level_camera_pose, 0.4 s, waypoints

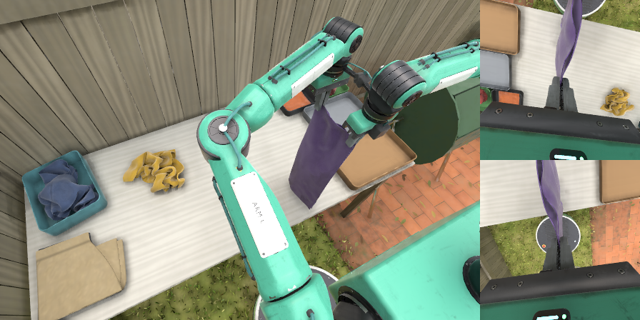R 314 553 411, -3 100 6, 90 0 44, 3. L 248 554 544, 3 100 -6, -89 0 -45, 3. Base. Camera 1067, 2 85 53, 100 -2 0
R579638353497600506590500544003 L562639386503600494411500455003 B500500500

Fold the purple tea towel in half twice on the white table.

R583639355498600507590499544002 L567639388504600494410501455002
